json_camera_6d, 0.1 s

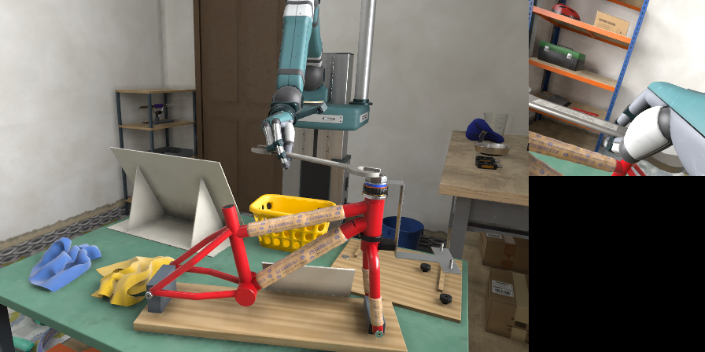R 41 -30 779, 15 92 -37, -54 -24 -81, 0, tips 13 39 123, 17 49 123, 7 46 61. Base. Camera 1234, 2 -97 -26
{"arm": {"position": [0.041, -0.030, 0.779], "rotation": [0.830, -0.317, -0.460, -0.539, -0.238, -0.808], "gripper": 0.000, "thumb": [0.013, 0.039, 0.123], "index": [0.017, 0.049, 0.123], "middle": [0.007, 0.046, 0.061]}, "base": [0.000, 0.000, 0.000]}

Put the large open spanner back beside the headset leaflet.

{"arm": {"position": [0.042, -0.038, 0.778], "rotation": [0.826, -0.328, -0.458, -0.541, -0.236, -0.807], "gripper": 0.000, "thumb": [0.021, 0.060, 0.115], "index": [0.021, 0.030, 0.113], "middle": [0.006, 0.045, 0.063]}, "base": [0.000, 0.000, 0.000]}
